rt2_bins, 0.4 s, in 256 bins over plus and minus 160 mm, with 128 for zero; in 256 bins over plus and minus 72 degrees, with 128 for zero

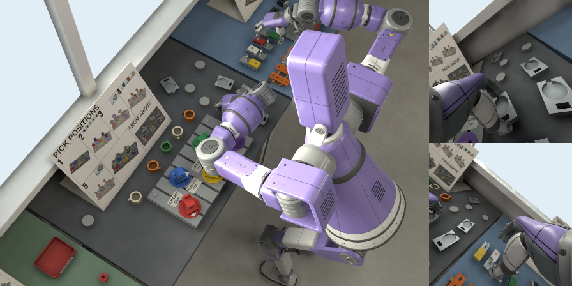R 442 -389 183, 0 1 -100, 98 18 1, 63, tips 15 7 125, 23 86 125, 6 86 125, -10 40 66. L 440 -126 29, 0 -1 -100, -97 -26 0, 60, tips 15 -10 125, 24 -84 126, 7 -84 125, -10 -41 61. Base. Camera 32 742 1623, 22 -40 -89, -85 -52 2

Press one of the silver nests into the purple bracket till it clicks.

0 128 128 128 128 128 128 87 128 128 128 128 128 128 128 128 128 128 128 128 122 134 174 129 128 111 136 128 128 128 128 128 128 128 128 128 128 127 126 128 128 128
